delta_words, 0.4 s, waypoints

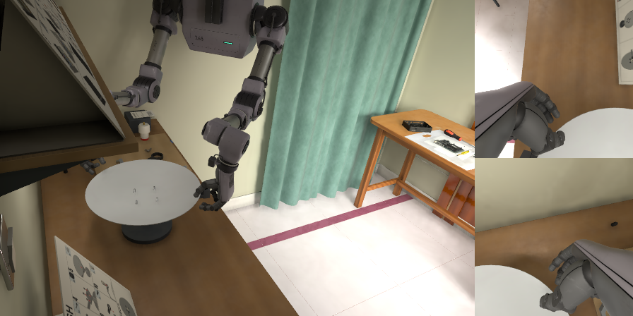R -418 669 1032, 67 65 -37, -64 75 15, 34, tips 15 18 126, 23 78 128, 5 55 117, -11 40 66, -27 38 60. L -52 667 877, -73 65 21, -57 -75 34, 23, tips 15 -28 124, 22 -66 125, 5 -66 125, -11 -40 66, -27 -38 60. Base. Camera 857, 4 50 86, 100 -9 0

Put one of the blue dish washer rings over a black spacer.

R right 0 tipaway 0 open 37t500470497i502527497m500487459r500500500l500500500 L right 0 tipaway 0 open 1t500500500i500500500m500500500r500500500l500500500 B500500500
